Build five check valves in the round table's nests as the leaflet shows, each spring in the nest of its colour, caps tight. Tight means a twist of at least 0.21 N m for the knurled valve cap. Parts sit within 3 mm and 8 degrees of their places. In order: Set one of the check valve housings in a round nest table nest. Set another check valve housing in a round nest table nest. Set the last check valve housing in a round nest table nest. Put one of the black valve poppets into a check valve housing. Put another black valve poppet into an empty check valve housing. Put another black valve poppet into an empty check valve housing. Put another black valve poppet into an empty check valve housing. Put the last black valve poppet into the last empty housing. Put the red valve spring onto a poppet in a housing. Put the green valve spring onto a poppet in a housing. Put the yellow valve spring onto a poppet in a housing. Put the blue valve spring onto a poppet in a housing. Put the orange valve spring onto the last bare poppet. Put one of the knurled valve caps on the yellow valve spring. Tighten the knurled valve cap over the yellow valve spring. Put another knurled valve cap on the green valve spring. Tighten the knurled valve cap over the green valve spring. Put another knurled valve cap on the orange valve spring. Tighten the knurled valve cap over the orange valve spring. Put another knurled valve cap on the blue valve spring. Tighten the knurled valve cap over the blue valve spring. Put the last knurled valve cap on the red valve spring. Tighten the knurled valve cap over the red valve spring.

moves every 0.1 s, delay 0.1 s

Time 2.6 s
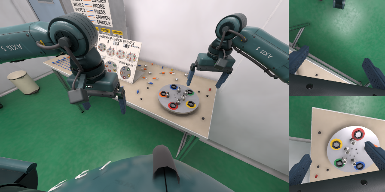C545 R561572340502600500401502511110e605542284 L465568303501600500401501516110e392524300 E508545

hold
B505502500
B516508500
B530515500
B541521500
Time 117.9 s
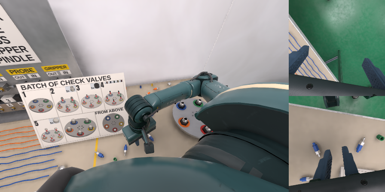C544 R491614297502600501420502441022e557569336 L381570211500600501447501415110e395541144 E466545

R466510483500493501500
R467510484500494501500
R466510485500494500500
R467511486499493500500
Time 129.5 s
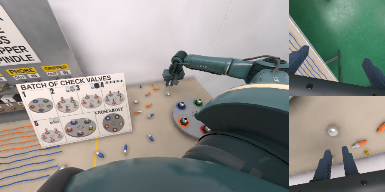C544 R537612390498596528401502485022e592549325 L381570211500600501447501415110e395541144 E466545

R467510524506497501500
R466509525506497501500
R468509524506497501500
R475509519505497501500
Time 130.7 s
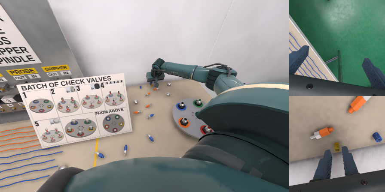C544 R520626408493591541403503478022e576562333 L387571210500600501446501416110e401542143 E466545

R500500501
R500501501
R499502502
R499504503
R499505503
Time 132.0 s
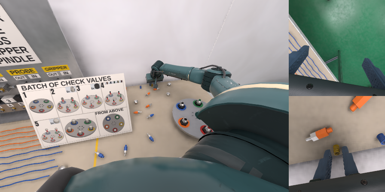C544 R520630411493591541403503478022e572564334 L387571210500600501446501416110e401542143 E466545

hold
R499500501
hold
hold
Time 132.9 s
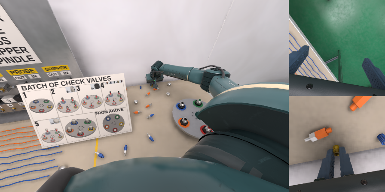C544 R520631412493591541403503478012e572564334 L387571210500600501446501416110e401542143 E466545

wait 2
R501497499
R501493498
R501487496
R502484495
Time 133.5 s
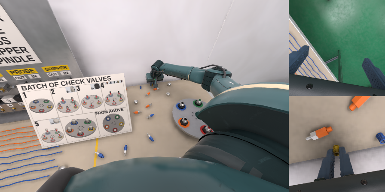C544 R520629411493591541403503478012e573564334 L387571210500600501446501416110e401542143 E466545

R506484493
R511486490500502500500
R519486484500504501500
R527487478500505500500
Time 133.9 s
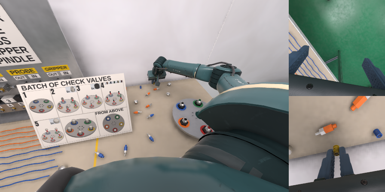C544 R523622407494591542402503480012e579560333 L387572210500600501446501416110e401542143 E466545

R532487475500505500500
R533487474499506500500
R534486473499506500500
R534486473500506500500
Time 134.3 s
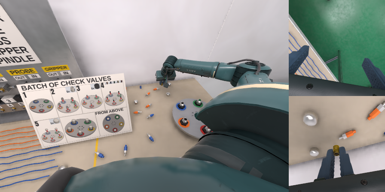C544 R537616396497591542401503488012e593554326 L387572210500600501446501416110e401542143 E466545

R534486473500506500500
R534486473499506500500
R533489472499506500500
R532493470500506500500
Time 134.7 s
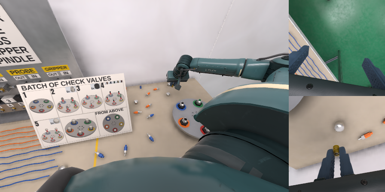C544 R552610384501591542400503497012e606544315 L387571210500600501446501416110e401542143 E466545

R533496468500506500500e521477470
R533499467499506500500e519478468
R532500466499507500500e516477468
R531500466500507500500e513475468
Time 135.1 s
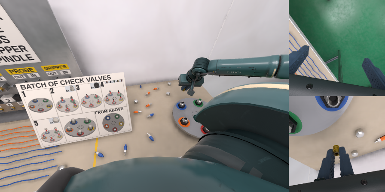C544 R556606374504591542400503504012e608532305 L381570211500600501447501415110e395541144 E466545

R531500467500506500500e511476467
R531500467499506500500
R531499466499506500500
R531500466500506500500
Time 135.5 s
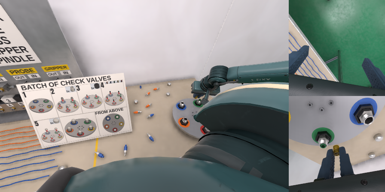C544 R579608355509591541401502516012e620523288 L387571210500600501446501416110e401542143 E466545

R532500466500507500500
R531499467499507500500e499482463
R529499469499506500500e498485465
R525500472500505500500
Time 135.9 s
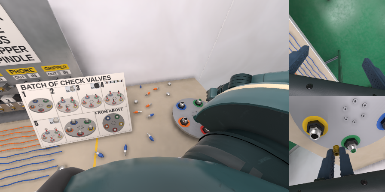C544 R585606343512591540403502525012e614512275 L381570211500600501447501415110e395541144 E466545

R517504481500503500500
R507509491
R502509498
R500507500
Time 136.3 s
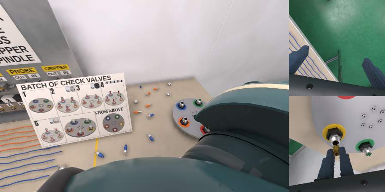C544 R598609333514591540404502529012e620510264 L387571210500600501446501416110e401542144 E466545

R500504500
hold
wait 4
R500501500
R500502500
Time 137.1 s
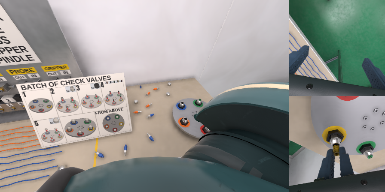C544 R598611333514591539404502529012e621511264 L387571210500600501446501416110e401542143 E466545

hold
R501502500
R501502500
R500502500
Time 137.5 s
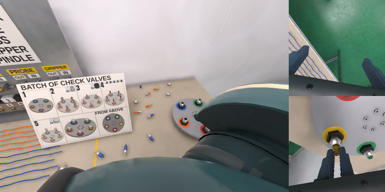C544 R598612333514591539404502529012e621512265 L387571210500600501446501416110e401542143 E466545

R500502500
R500502500
R500502501
R500502501
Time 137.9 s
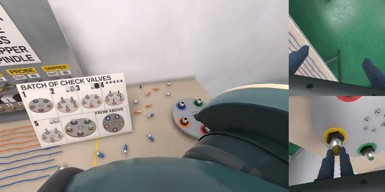C544 R598612333514591539404502529012e621512265 L387571210500600501446501416110e401542143 E466545

hold
hold
hold
R500500500500501500510
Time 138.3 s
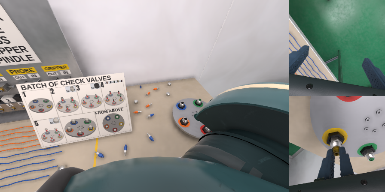C544 R598613334514591539404502529012e621513266 L387571210500600501446501416110e401542143 E466545

hold
hold
hold
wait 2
R500496499
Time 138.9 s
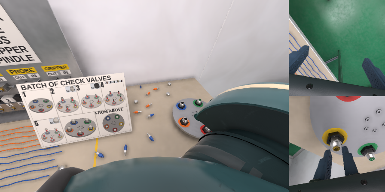C544 R598613334515591539405502530022e621513266 L387571210500600501446501416110e401542143 E466545

R499492500
R495490504500499500500
R488490508500497500500
R477494515500495500500
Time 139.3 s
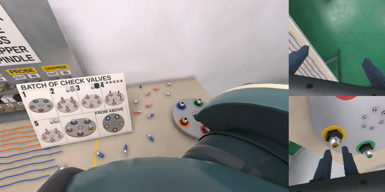C544 R597610334514591539404502529022e621511265 L387571210500600501446501416110e401542143 E466545

R468498522500494499500
R465500525500494500500e503521532
R465500525500494500500
R464499524500494500500
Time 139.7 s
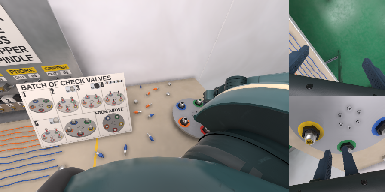C544 R585609343511591540402503521022e621516276 L387571211500600501446501416110e401542143 E466545

R464499524500494500500
R463499525501493500500
R464500524500493500500
R464501524500494500500
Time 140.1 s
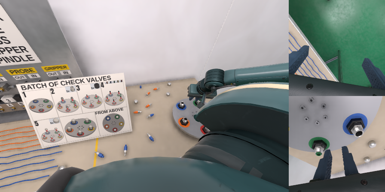C544 R570608353508591541401503512022e620525291 L387571210500600501446501416110e401542143 E466545

R463500525500494500500
R463500525500494500500
R464500524501493500500
R465501524501493500500
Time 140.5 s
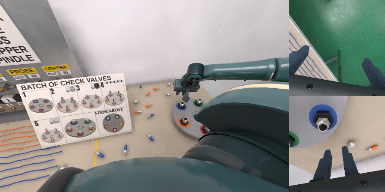C544 R554609364504591541400503503022e614536305 L387571210500600501446501416110e401542143 E466545

R465502524500494500500
R464505524500495500500
R464508523501495500500
R464509522501496500500e471518524
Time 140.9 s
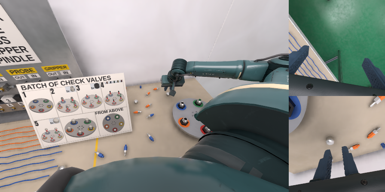C544 R538610375500591542400503494022e604546318 L387571210500600501446501416110e401542143 E466545

R464509523500496500500
R464509523500496500500
R464509523500496500500
R464509522501496500500
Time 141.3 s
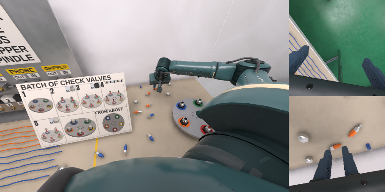C544 R515613387497591541401503486022e583553331 L381570211500600501447501415110e395541144 E466545

R464510522501495501500
R464510522501495501500
R467509521500496500500
R474509517500497500500
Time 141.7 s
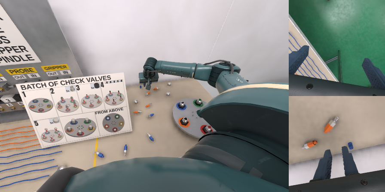C544 R499617397494591541402503480022e568559337 L381570211500600501447501415110e395541144 E466545

R483509513
R492511510501499500500
R497512508
R499511505
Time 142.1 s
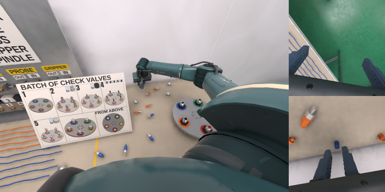C544 R491621403493591541403503476022e557561339 L381570211500600501447501415110e395541144 E466545

R499507503
R499504501
hold
R501500500
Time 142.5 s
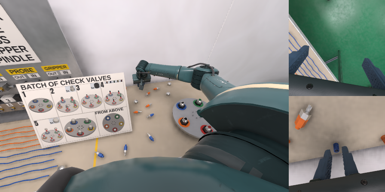C544 R490625404493591542403503476022e555563339 L381570211500600501447501415110e395541144 E466545

hold
hold
hold
R500500501
R500501501
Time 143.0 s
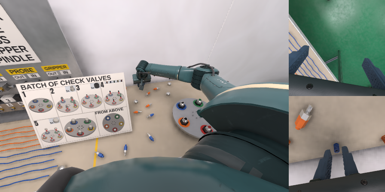C544 R490625404493591542403503476022e555563339 L381570211500600501447501415110e395541144 E466545

R499502502
R499503503
R499504503
R500504503500500501500
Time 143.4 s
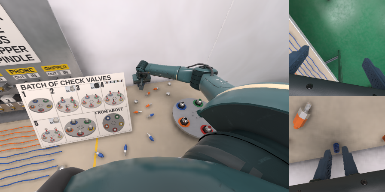C544 R490626406493591542403503476022e554563339 L381570211500600501447501415110e395541144 E466545

R499504503
R499504503
R499505503
R500505503
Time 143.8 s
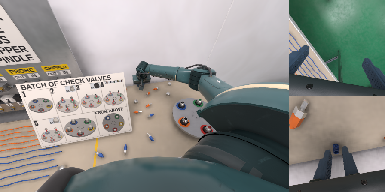C544 R490628407492591541403503476022e553564339 L381570211500600501447501415110e395541144 E466545

R500504502
R500503501
R500502501
hold
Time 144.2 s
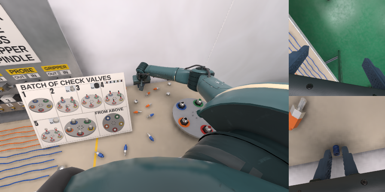C544 R490629408492591541403502476022e552564339 L381570211500600501447501415110e395541144 E466545

hold
hold
R500500500499501500488
hold
R499500500500500500500
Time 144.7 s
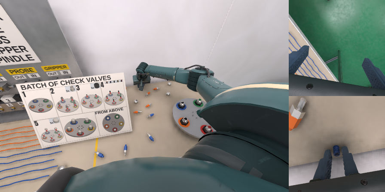C544 R490629408493591541403502477022e552565339 L381570211500600501447501415110e395541144 E466545

hold
R500500500500500500497
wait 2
R501497499
R501493498
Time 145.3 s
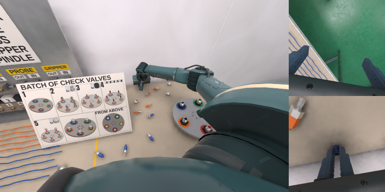C544 R490629408493591541403502477012e551564339 L381570211500600501447501415110e395541144 E466545

R500488497
R501485496
R505484494
R510485491500501500500
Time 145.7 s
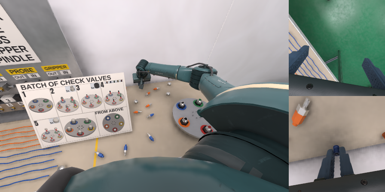C544 R490624406493591541403502477012e554563339 L381570211500600501447501415110e395541144 E466545

R518486485500503500500
R526487480500504500500
R532488478500505500500
R534487476500505500500
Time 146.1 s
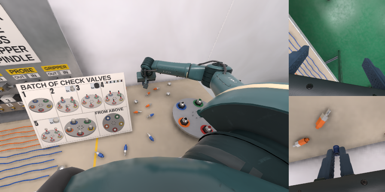C544 R499618399494591542402502481012e565559338 L381570211500600501447501415110e395541144 E466545

R534486475499505500500
R535486475499505500500
R534487475500505500500
R534488474500505499500
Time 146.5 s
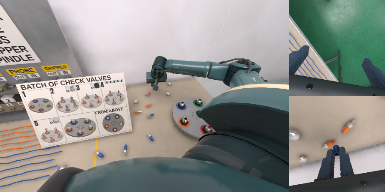C544 R514612388497591542401502489012e581554332 L381570211500600501447501415110e395541144 E466545

R533490473499505499500
R532493472499506500500
R532496470499506500500
R532498468499506500500
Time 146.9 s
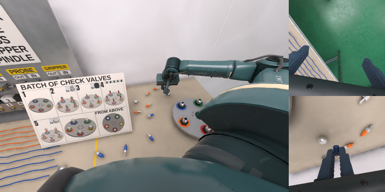C544 R528608376501591542400503497012e594547323 L381570211500600501447501415110e395541144 E466545

R531500468500506500500
R531500469500506500500
R531500469499506500500
R530500470499505500500
